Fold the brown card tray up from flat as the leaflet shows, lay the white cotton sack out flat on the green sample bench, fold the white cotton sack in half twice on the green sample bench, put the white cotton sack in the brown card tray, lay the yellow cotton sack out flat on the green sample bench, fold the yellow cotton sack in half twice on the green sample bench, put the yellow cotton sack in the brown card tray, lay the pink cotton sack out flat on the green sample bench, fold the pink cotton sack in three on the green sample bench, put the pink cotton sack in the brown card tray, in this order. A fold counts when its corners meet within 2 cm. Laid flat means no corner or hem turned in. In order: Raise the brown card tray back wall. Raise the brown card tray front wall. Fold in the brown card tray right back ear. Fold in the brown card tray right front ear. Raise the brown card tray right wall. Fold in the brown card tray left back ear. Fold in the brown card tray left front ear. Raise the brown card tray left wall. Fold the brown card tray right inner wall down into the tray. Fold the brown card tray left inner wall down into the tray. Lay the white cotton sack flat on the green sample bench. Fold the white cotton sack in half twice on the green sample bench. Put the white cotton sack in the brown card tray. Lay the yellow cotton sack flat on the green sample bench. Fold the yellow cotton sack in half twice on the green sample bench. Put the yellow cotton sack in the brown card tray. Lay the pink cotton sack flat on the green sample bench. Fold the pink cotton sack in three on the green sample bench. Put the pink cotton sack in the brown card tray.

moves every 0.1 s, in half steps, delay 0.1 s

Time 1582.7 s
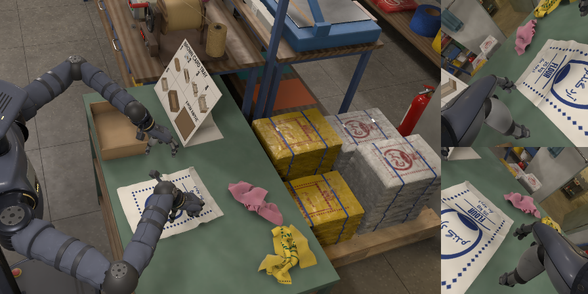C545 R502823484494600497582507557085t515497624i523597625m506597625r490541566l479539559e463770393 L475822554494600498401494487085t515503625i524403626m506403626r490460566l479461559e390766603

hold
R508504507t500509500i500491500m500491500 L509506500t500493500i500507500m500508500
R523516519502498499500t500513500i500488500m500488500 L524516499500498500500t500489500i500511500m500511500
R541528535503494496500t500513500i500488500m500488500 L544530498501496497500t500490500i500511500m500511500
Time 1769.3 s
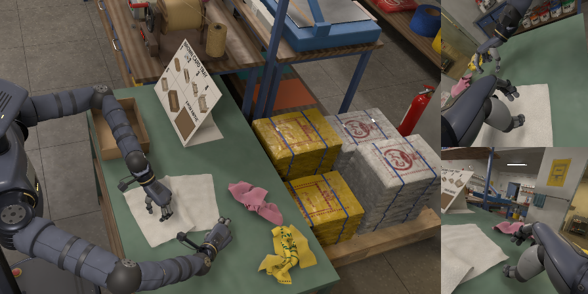C545 R531840483500575566565450557050t515515624i524579625m506580625r490540566l479539560e464775397 L477836492497600494412500548036t515479625i524428625m506428625r490459566l479461559e417775576

R509500522495506494500
R514498531494508492500
R516498539492510493500e501518511
R518496545489514492500
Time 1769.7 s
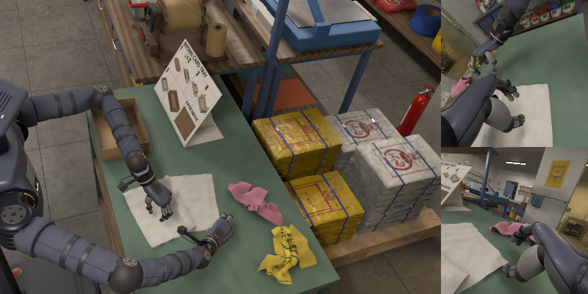C545 R533840489506577563565449556050t515515624i524579625m506580625r490540566l479539560e465776399 L477836492497600494412500548036t515479625i524428625m506428625r490459566l479461559e417775576

R519494546487516491500
R517494547482516491500
R512494546481516494500
R509490540480518497500e502532521
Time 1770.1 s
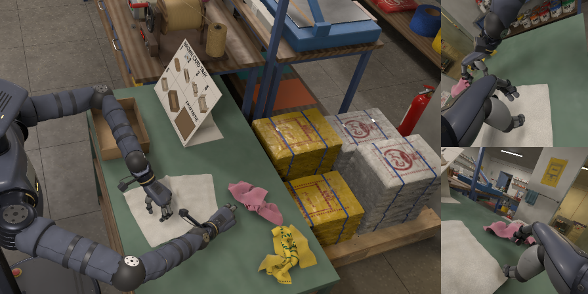C545 R538840499517583552569452554050t515515624i524579625m506580625r490540566l479539560e466781403 L477836492497600494412500548036t515479625i524428625m506428625r490459566l479461559e417775576

R506490533478518500500e500536522
R498490523475516504500e497540521
R492492515475514508500e496540522
R487494505476512510500e495538521
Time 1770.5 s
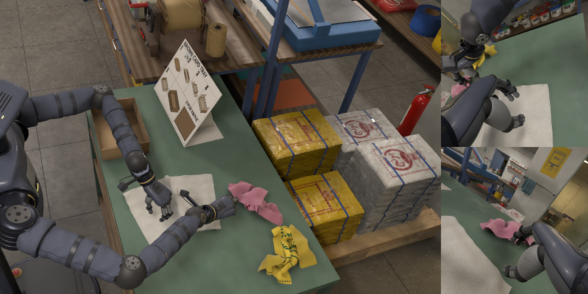C545 R538838504521591535576462553050t515515624i524579625m506580625r490540566l479539560e466788408 L477836492497600494412500548036t515479625i524428625m506428625r490459566l479461559e417776576

R479494499476508514500e495534521
R478496491477506516500e494532519
R473496487480504517500e493530517
R473498482481502516500e494526514
